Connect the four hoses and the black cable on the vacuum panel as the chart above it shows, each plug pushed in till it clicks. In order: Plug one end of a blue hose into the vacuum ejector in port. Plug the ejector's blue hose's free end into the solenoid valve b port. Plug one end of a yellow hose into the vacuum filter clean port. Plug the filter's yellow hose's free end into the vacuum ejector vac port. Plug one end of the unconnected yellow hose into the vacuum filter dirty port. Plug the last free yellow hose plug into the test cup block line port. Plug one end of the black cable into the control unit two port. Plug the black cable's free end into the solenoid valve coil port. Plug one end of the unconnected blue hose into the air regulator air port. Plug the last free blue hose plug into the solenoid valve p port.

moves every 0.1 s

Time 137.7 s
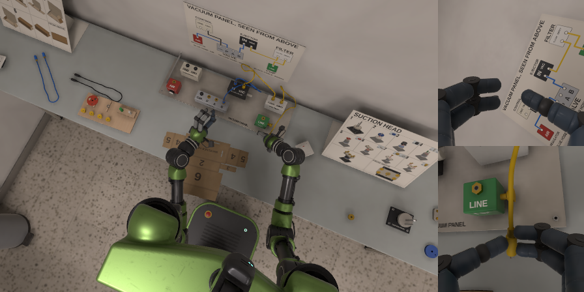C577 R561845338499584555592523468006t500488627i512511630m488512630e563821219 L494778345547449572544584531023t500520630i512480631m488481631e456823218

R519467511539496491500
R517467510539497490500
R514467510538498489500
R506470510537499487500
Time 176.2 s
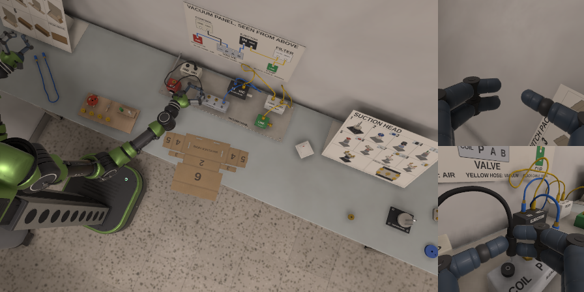C577 R481837391589506546546490412005t500489627i512511630m488511630e375821295 L291778429547449572544584531023t500520630i512480631m488481631e253823303

hold
R499498500
hold
hold
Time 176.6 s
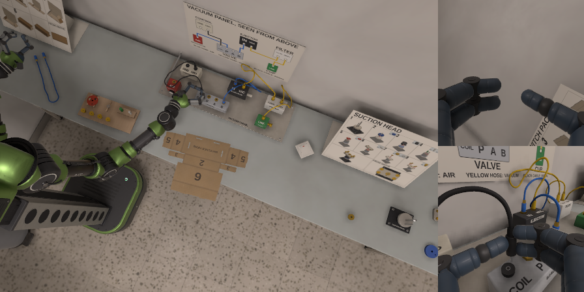C577 R481837392589506546546490412005t500489627i512511630m488511630e375821295 L291778429547449572544584531023t500520630i512480631m488481631e253823303

hold
R499499500
hold
hold
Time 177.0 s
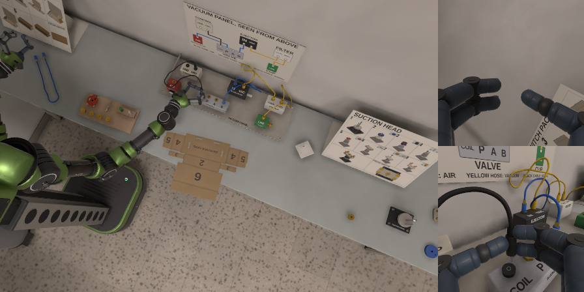C577 R481837392589506546546490412005t500489627i512511630m488511630e375821295 L291778429547449572544584531023t500520630i512480631m488481631e253823303

hold
hold
hold
hold
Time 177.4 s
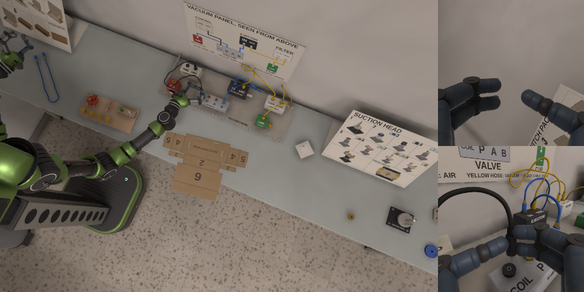C577 R481837392589506546546490412005t500489627i512511630m488511630e375821295 L291778429547449572544584531023t500520630i512480631m488481631e253823303

hold
hold
hold
hold
R499501501505500496500
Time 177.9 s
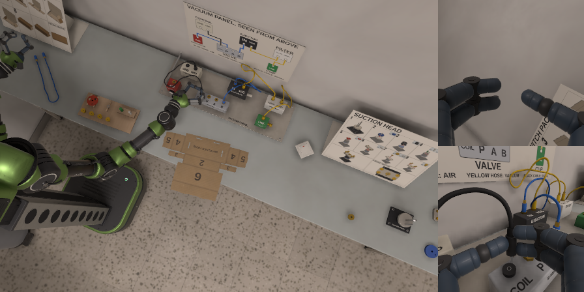C577 R481837392589506546546490412005t500489627i512511630m488511630e375821295 L291778429547449572544584531023t500520630i512480631m488481631e253823303

R498504501508500493500
R498506501507500493500
R499507499
hold
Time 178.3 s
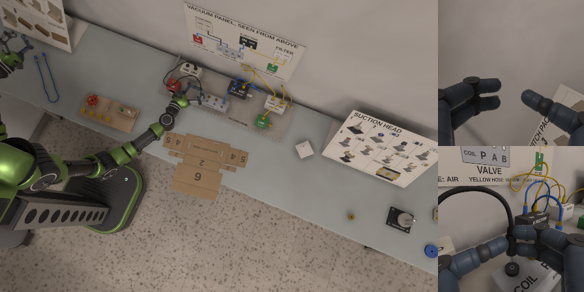C577 R481838392589498546546493411005t500489627i512511630m488511630e375821296 L291778429547449572544584531023t500520630i512480631m488481631e253823303

R500503499501500499500
R500500499
hold
hold
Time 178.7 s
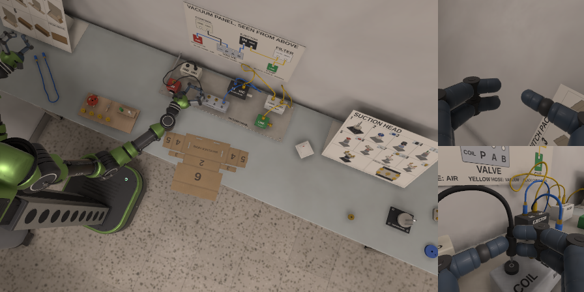C577 R481839392589496546546493411005t500489627i512511630m488511630e376821296 L291778429547449572544584531023t500520630i512480631m488481631e253823303

hold
R499501499
R498502499
R498504499
R498504499
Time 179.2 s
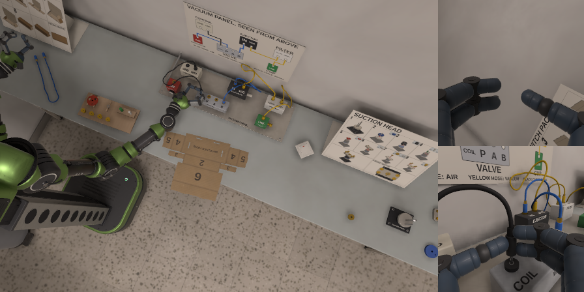C577 R481840392589497546546493411005t500489627i512511630m488511630e376821296 L291778429547449572544584531023t500520630i512480631m488481631e253823303

R498504499
R499503499
R499502499
hold
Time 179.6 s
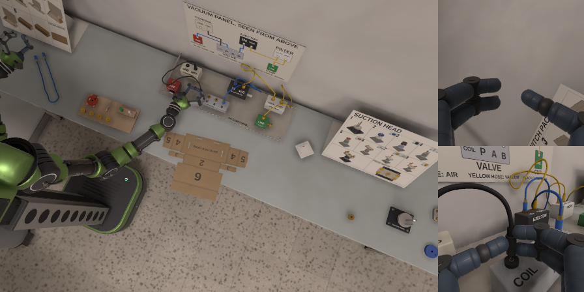C577 R481841392589496546546493411005t500489627i512511630m488511630e376821296 L291778429547449572544584531023t500520630i512480631m488481631e253823303

R499501499
R499501499
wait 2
R499504499t500512493i500490494m500488494
R499507498t500516489i500486492m500485491
R499511498
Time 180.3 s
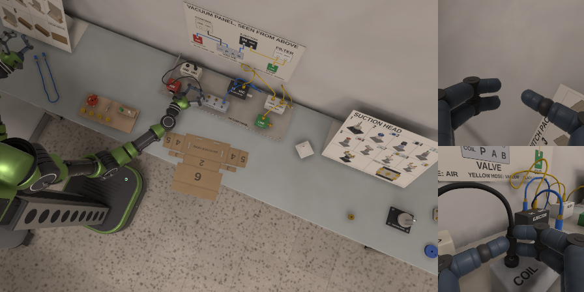C577 R481842392589496546546493411004t500490626i512511630m488511631e376821296 L291778429547449572544584531023t500520630i512480631m488481631e253823303

R498514498t500515489i500485491m500484490
R498514498t500514490m500485491
R498516497t500515490
R498516497
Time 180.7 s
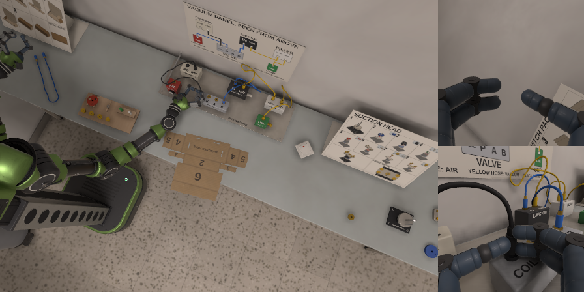C577 R481844392589495546546493411002t500491626i512510630m488511630e377820297 L291778429547449572545584531023t500520630i512480631m488481631e253823303

hold
hold
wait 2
R499510498
R499507498
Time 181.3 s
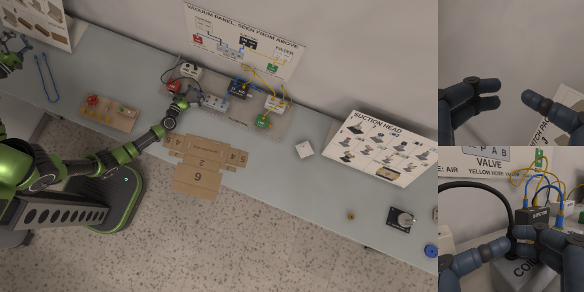C577 R480844392588495546546493411002t500491626i512510630m488511631e377820297 L290778429547449572545584531023t500520630i512480631m488481631e253823303

R499504499
R499502499
R499501499t500509494i500491494m500490494
Rt500498500i500501498m500500498
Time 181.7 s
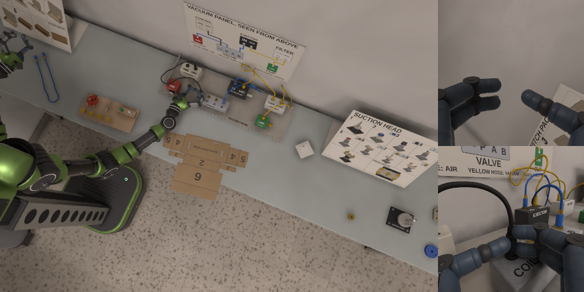C577 R481844392589496546546493411002t500491626i512510630m488511631e376821297 L291778429547449572544584531023t500520630i512480631m488481631e253823303

Rt500490503i500508500m500507500
Rt500489504i500509501m500508500
Rt500489503i500509501m500508500
Rt500496501i500504500m500504500
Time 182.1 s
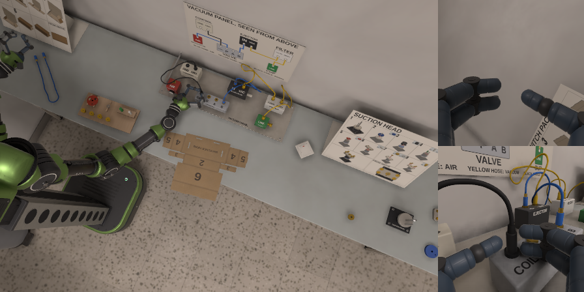C577 R480845392589497546546493411021t500480629i512519631m488519630e376821297 L291778429547449572544584531023t500520630i512480631m488481631e253823303

Ri500501500m500501500
R498498498t500501500i500499500m500499500
R493496496
R486492492
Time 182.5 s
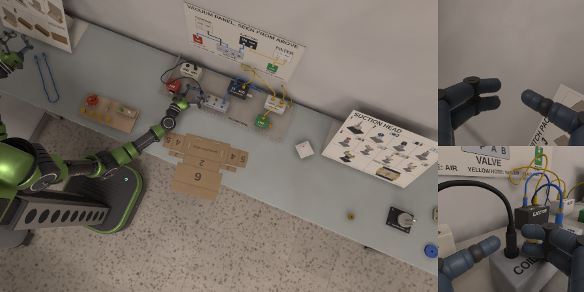C577 R480844392589497546546493411023t500479629i512519630m488519630e376821296 L291778429547449572544584531023t500520630i512480631m488481631e253823303

R477484488
R470477484
R460472479
R453471475
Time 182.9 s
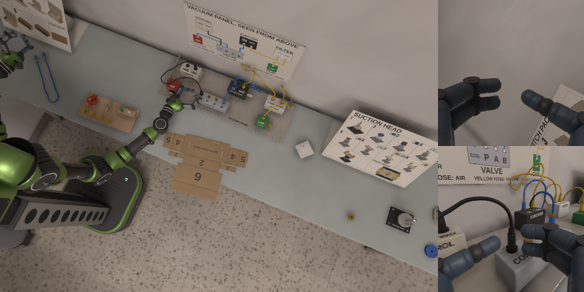C577 R472839388589497546546493411022t500480629i512519630m488519630e367823289 L291778429547449572544584531023t500520630i512480631m488481631e253823303

R451475474
R455480476
R469487483
R483493491
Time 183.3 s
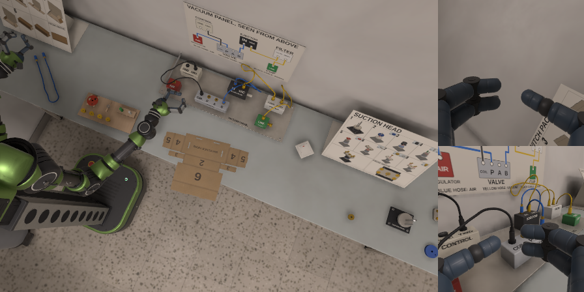C577 R459833381589497546546493411022t500480629i512519630m488519630e355824278 L291778429547449572545584531023t500520630i512480631m488481631e253823303

R493497496
hold
hold
hold
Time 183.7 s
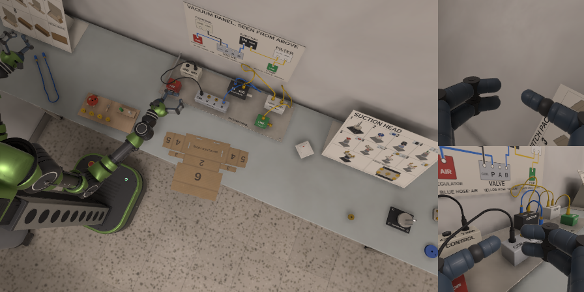C577 R456831380589497546546493411022t500480629i512519630m488519630e354824277 L291778429547449572544584531023t500520630i512480631m488481631e253823303

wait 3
R500500499
hold
hold
R490490499497498493500 L493508503499498507500
R479478499494495486500 L487517507498497515500
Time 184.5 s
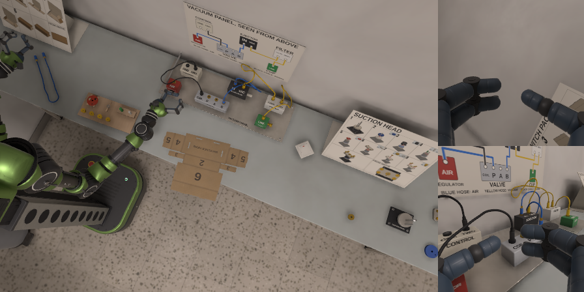C577 R455830379588495547546491412022t500480629i512519630m488519630e354824277 L290779429548451572541586531023t500520630i512480631m488481631e253823303

R466464500491491476500 L478528513497495524500
R458454500489488470500 L472536517495494531500
R452448500488487465500 L467541519494493535500
R450445500487487463500 L465543520493493537500
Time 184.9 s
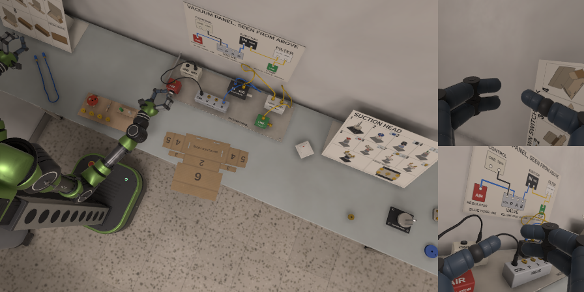C577 R442816380577475559550465421022t500480629i512519630m488519630e349824272 L282791435556471577510595528023t500520630i512480631m488481631e255823306

R449444500487487462500 L464543520492494538500
R448444500488488462500 L464543519490495538500
R449445499489488461500 L464542519489496538500
R449445499489488461500 L464541519488496538500
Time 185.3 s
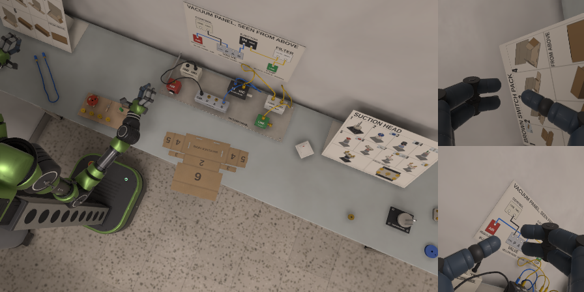C577 R425798381553456573538436433022t500480629i512519630m488519630e344823266 L271806441558503581469593519023t500520630i512480631m488481631e255824314

R449445499489488460500 L463540519487497538500
R450446499490489462500 L463540518487497537500
R458454499492491467500 L463539518486498537500
R468466499495493475500 L464538517485498535500
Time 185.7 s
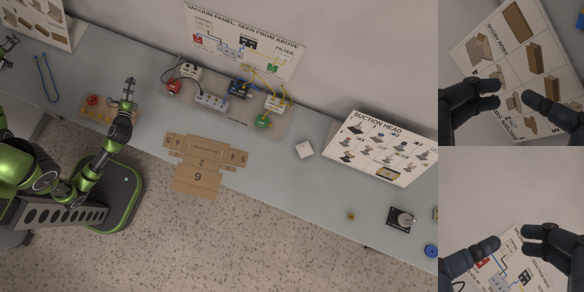C577 R410782381525449582516418445022t500480629i512519630m488519630e343822265 L259820448548536580434575506023t500520630i512480631m488481631e254824324

R481479499497496485500 L470531514487499530500
R490489499 L477523510489499523500
R496495498500499497500 L486513505
L493505502497499507500
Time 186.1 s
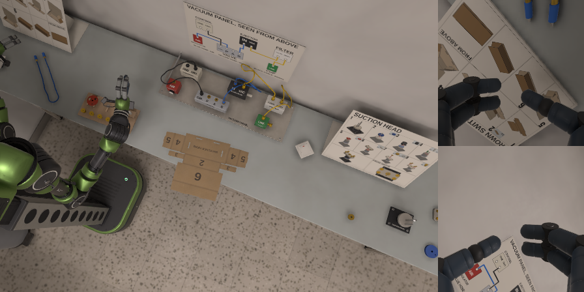C577 R406778381518449584509416447022t500480629i512519630m488519630e343823265 L252827451536555575418557498023t500520630i512480631m488481631e253824332

hold
hold
hold
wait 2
B500499500
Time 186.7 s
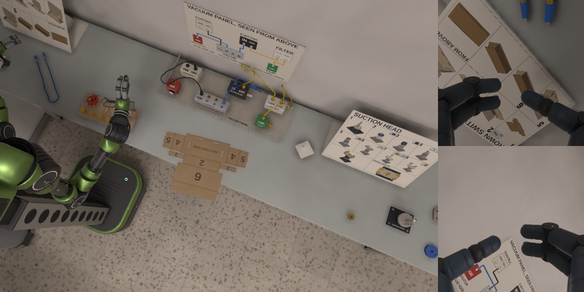C577 R406778381518449584509416447022t500480629i512519630m488519630e343823265 L252828451535556575417556497023t500520630i512480631m488481631e253824332

B500493500
B500481500
B500468500
R506501497 L505497497 B501455500
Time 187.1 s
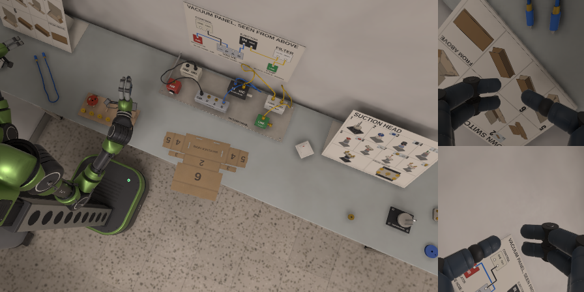C577 R411778379518449584509416447022t500480629i512519630m488519630e350823262 L257828449536556575417556497023t500520630i512480631m488481631e260824329

B501446500
B500439500
B500437499
B501437499
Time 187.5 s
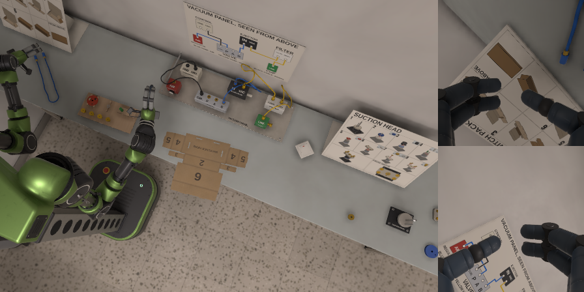C577 R436778369518449584509416446022t500480629i512519630m488519630e373823253 L282828439535556575417556497023t500520630i512480631m488481631e283824320

B501440500
B500447500
B500456500
B500468500
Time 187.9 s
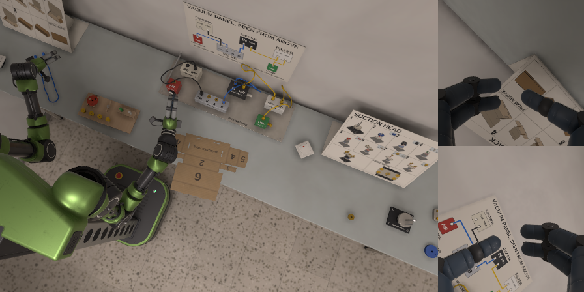C577 R458779360518449584510416446022t500480629i512519630m488519630e394823244 L304827430535556575417555498023t500520630i512480631m488481631e304824312

B501481500
hold
hold
hold
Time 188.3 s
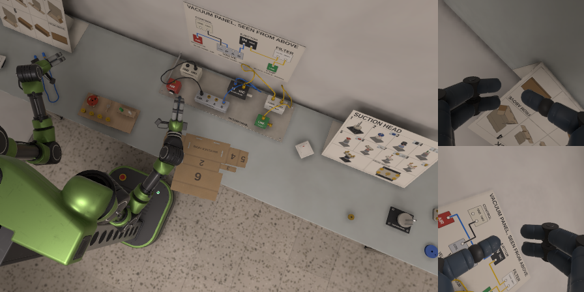C577 R461778359518449584509416447022t500480629i512519630m488519630e399823243 L308828429535556575417556497023t500520630i512480631m488481631e309824310

hold
hold
hold
hold
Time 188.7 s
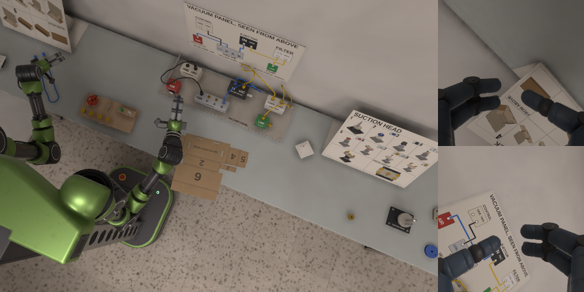C577 R461778359518449584509416446022t500480629i512519630m488519630e398823243 L307828429535556575417556498023t500520630i512480631m488481631e308824310

hold
hold
L488505506494499503500
L476512514486498507500
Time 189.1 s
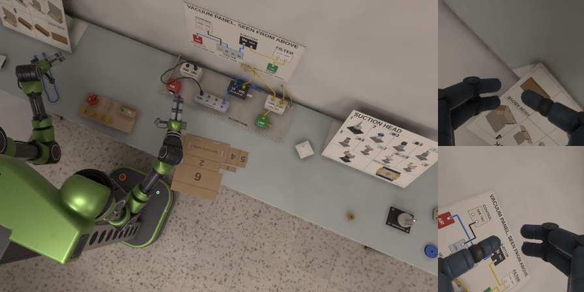C577 R461778359518449584509416447022t500480629i512519630m488519630e399823243 L307828429535557574417555497023t500520630i512480631m488481631e308824311

L460520523477496511500
L449526529469495513500
L443527531465494514500
L441526531463494515500
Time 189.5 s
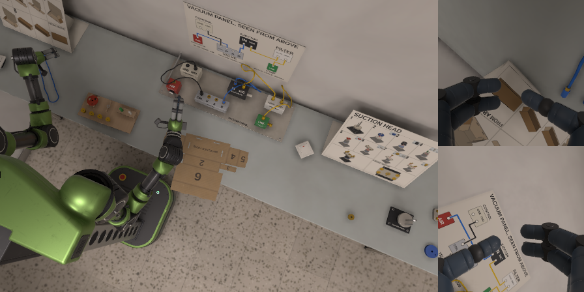C577 R461778359518449584509416447022t500480629i512519630m488519630e399823243 L293837437524580556411541479023t500520630i512481631m488481631e305819331

L443523528464495514500
L448520526466495514500
L456517525470496513500
L464515524474497512500
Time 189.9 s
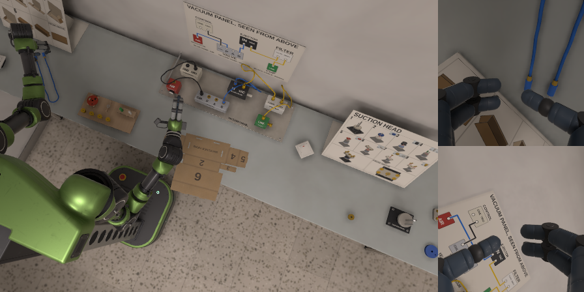C577 R461778359518449584509416447022t500480629i512519630m488519630e398823243 L275845446508597523408516463023t500520630i512481631m488481631e300805356

L475512520481498510500
L485508514488499508500
L493504507494500505500
hold
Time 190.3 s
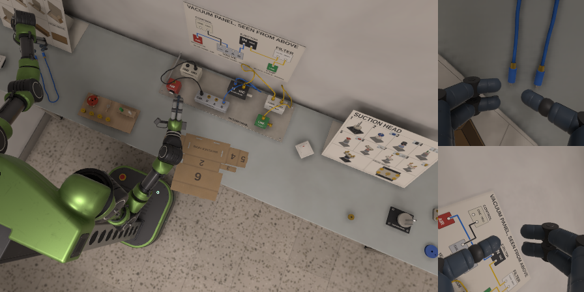C577 R461778359518449584509416447022t500480629i512519630m488519630e398823243 L268848451499600505408501460023t500520630i512480631m488481631e298792370

hold
hold
hold
hold
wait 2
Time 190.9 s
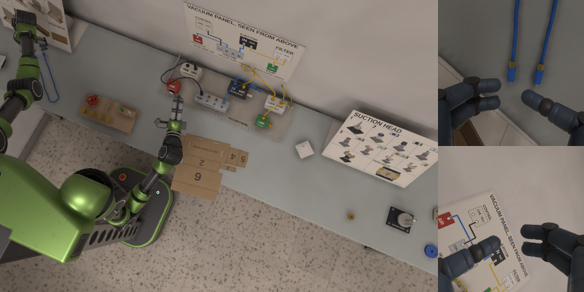C577 R461778359518449584509416447022t500480629i512519630m488519630e398823243 L268848452498600505408500461023t500520630i512480631m488481631e298791370

L501498499
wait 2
L503505497
L504512495
L505517493
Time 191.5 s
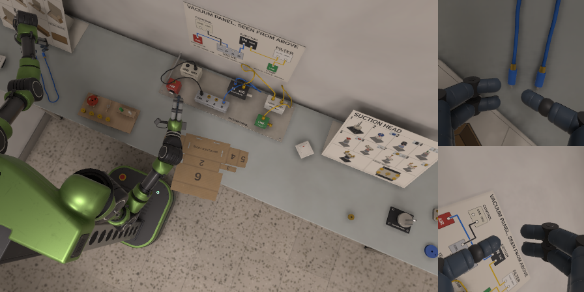C577 R461778359518449584509416447022t500480629i512519630m488519630e398823243 L269850451498600505408500461023t500520630i512480631m488481631e299792370

L505519494
L504521495500500501500
L502522497
L501521497
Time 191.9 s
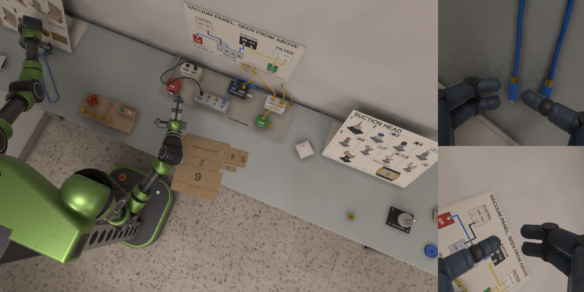C577 R461778359518449584509416447022t500480629i512519630m488519630e398823243 L270857450498600505408500461023t500520630i512480631m488481631e299793369

L501517497t500495500i500505500m500504500
L501512498m500505500
L501508498t500494500i500506500m500505500
Lt500495500i500506499m500505500
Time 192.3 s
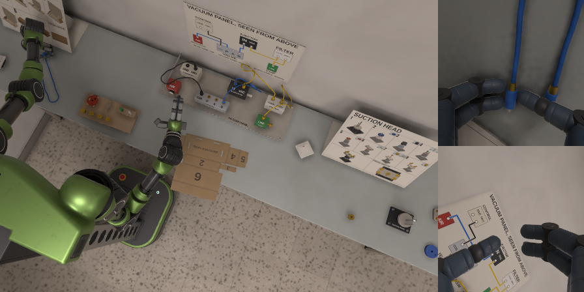C577 R461778358518448584509416446022t500480629i512519630m488519630e398823243 L270861450497600505408499460011t500514629i512486631m488486631e299792369

Lt500496501i500505500m500505500
Lt500501501i500505500m500501500
Lt500499500i500501500m500502499
Lt500495497i500503498m500504497
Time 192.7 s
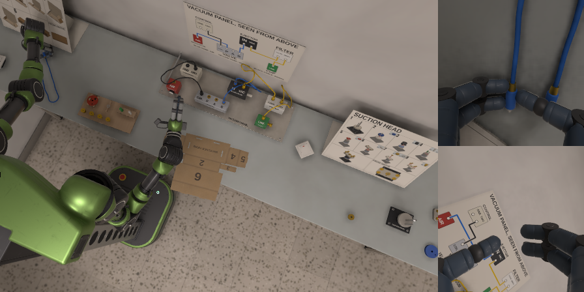C577 R461778358518449584509416446022t500480629i512519630m488519630e399823243 L270861450497600505408499460008t500513628i512489630m488487631e299792370

Lt500491495i500505497m500507496
Lt500491495i500506497
Lt500492496
L500502498
L500496498
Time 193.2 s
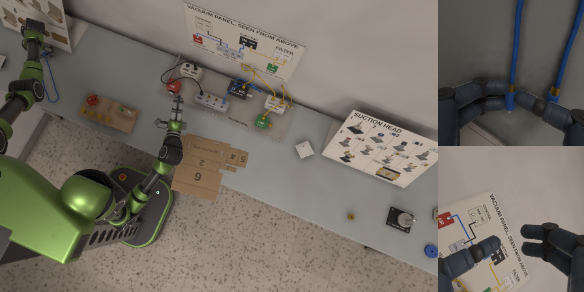C577 R461778359518449584509416446022t500480629i512519630m488519630e399823243 L270861450497600505408500461006t500512627i512489629m488488630e299792370

L501488498501500499500
L504477499504500498500
L508466500509499496500
L514452499515498493500
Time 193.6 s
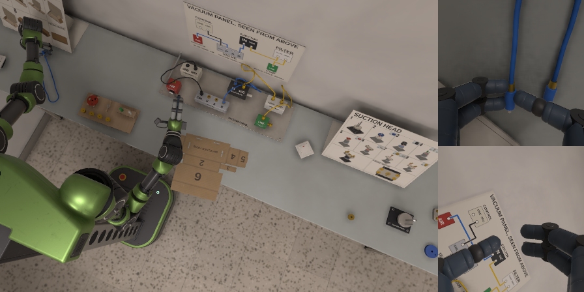C577 R461778359518449584509416447022t500480629i512519630m488519630e398823243 L271856450499600508408503460006t500511627i512489630m488488630e300795367

L519440497521497490500
L524429494526497488500
L527423492530498487500
L530421489532500486500t500493497i500507496m500508496
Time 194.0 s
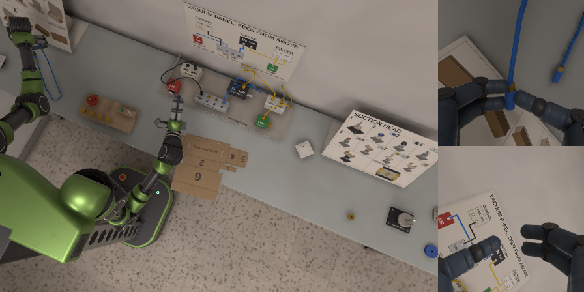C577 R461778359518449584509416447022t500480629i512519630m488519630e398823243 L278836450509594534411523461006t500511627i512489630m488488630e301804357

L531421487532501486500
L534422485532501485500
L537424484532502484500
L542428483531503482500
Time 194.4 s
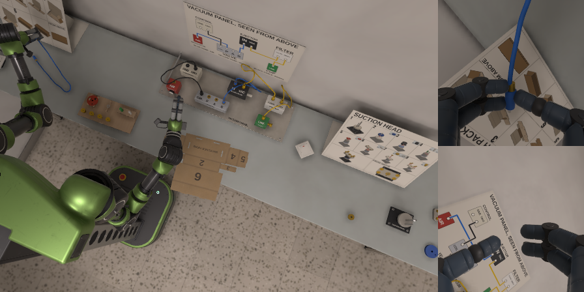C577 R461778359518449584509416446022t500480629i512519630m488519630e398823243 L288811447523574563416548474006t500511628i512489630m488488630e302811347

L549433484529504480500
L558444485524506477500
L568456487519508474500
L575470489513510472500
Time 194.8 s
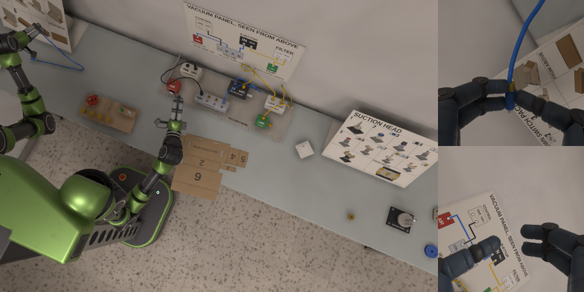C577 R461778359518449584509416446022t500480629i512519630m488519630e399823243 L303794443537550578427568492006t500512628i512489630m488488630e304815340

L580481491508511471500
L583490491504513470500
L584496491500513470500
L585500489497514470500
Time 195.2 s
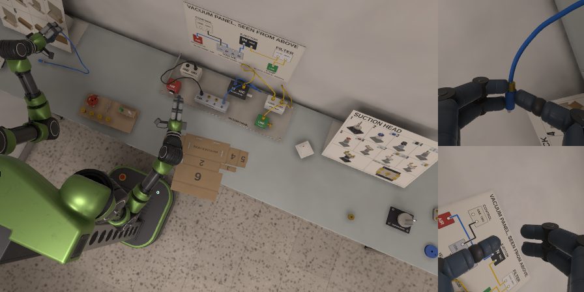C577 R461778359518449584509416447022t500480629i512519630m488519630e399823243 L332787440561525575454589507006t500512628i512489630m488488630e308817335

L585502487495514471500t500492495
L584505484492514472500
L583505480490514473500
L581505475488514474500
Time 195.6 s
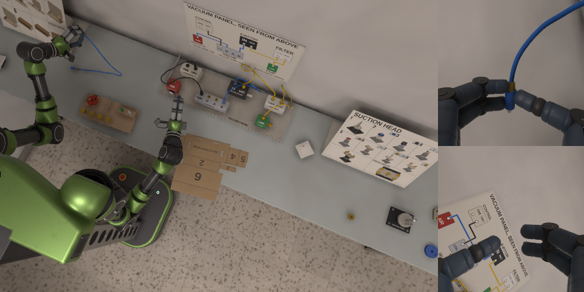C577 R461778359518449584509416447022t500480629i512519630m488519630e399823243 L358787436576509564484599505005t500511628i512489630m488488630e312819332

L580505469486514475500
L578506464483515477500
L576505460482515478500
L574506457480516479500
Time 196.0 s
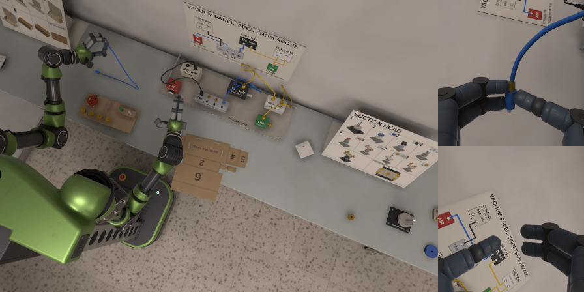C577 R461778359518449584509416447022t500480629i512519630m488519630e399823243 L380788427585499553507599492005t500511628i512490630m488488630e317820328

L573508454478516480500
L571510452476516481500
L570513451474515483500
L568519451471515484500
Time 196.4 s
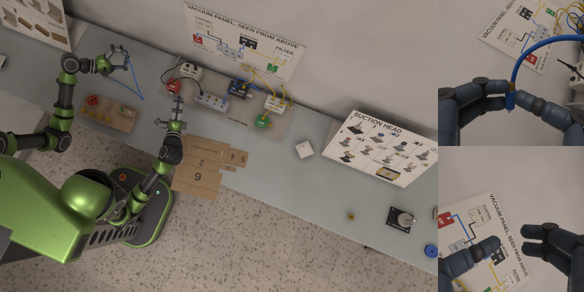C577 R461778359518449584509416447022t500480629i512519630m488519630e399823243 L406791410592489538526589463005t500511628i512490630m488488630e320820325

L566527452468514485500
L558540457464513487500
L550552463461511490500
L541563470458509494500
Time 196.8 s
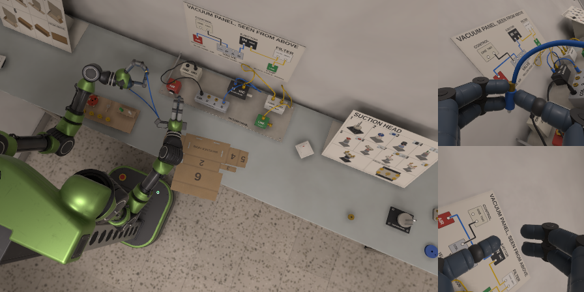C577 R462778359518449584509416447022t500480629i512519630m488519630e399823243 L425801397595488530530565430005t500511628i512490629m488488630e323821322

L534572475456507496500
L530585477451505498500
L527591481449503500500
L523572495461502501500
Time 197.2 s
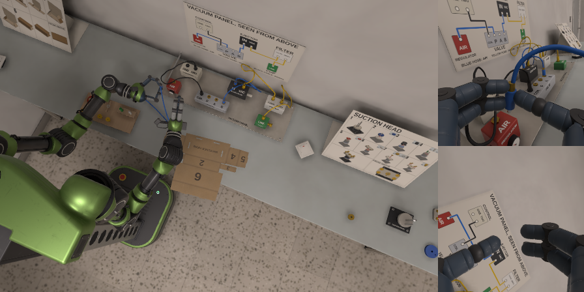C577 R461778359518449584509416447022t500480629i512519630m488519630e399823243 L436826389596499527526521406005t500511628i512490629m488488630e326820322

L519542513477501501500
L517516528
L516505535
L515501537
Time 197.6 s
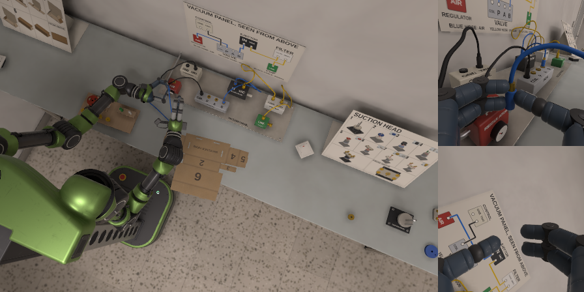C577 R462778359518449584509416447022t500480629i512519630m488519630e399823243 L442837395597504526525502403005t500511628i512490629m488488630e333816330

L515499537
L515499537
L514498535
L510498526
